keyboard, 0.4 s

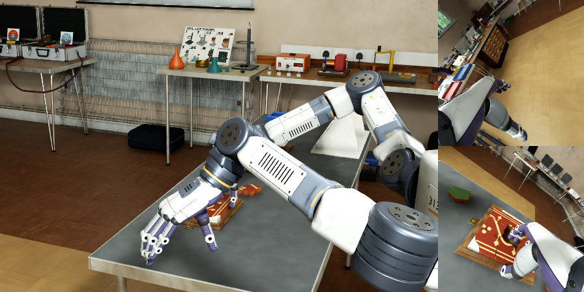R 14 645 1491, -4 100 -7, -91 0 42, 60, tips 15 9 124, 24 84 125, 7 84 125, -10 41 65, -22 40 58. L -60 470 871, 0 100 0, 96 0 27, 96, tips 15 12 123, 21 -106 124, 4 -106 125, -13 -107 122, -28 -104 102. Base. Camera 688, 0 30 95, 100 -2 0

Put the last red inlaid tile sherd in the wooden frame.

R> r5 little 1 0 1
